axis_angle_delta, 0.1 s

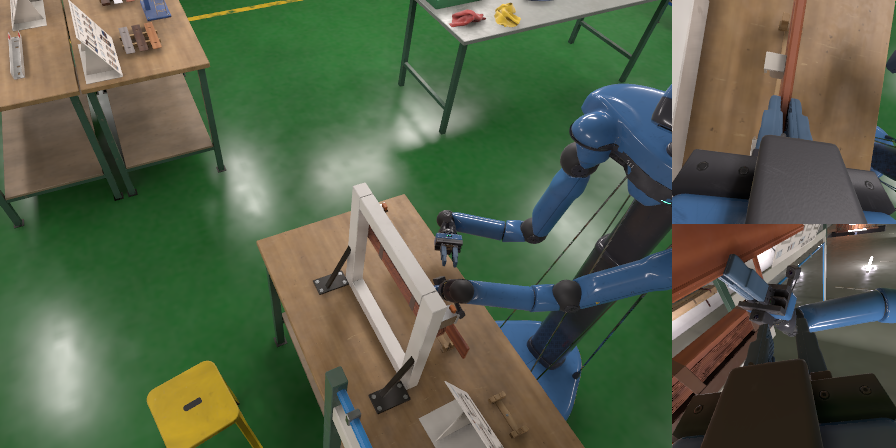R 436 -295 1060, 61 79 12, -79 61 0, 28. L 542 -257 1010, -8 -57 -82, -99 13 0, 9. Base. Camera 1358 361 2521, -35 -53 -77, -85 52 3

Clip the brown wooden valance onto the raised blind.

right position: 0.0 0.0 0.0
left position: 0.4 -0.2 3.8; gripper: 0.0
base: 0.0 0.0 0.0
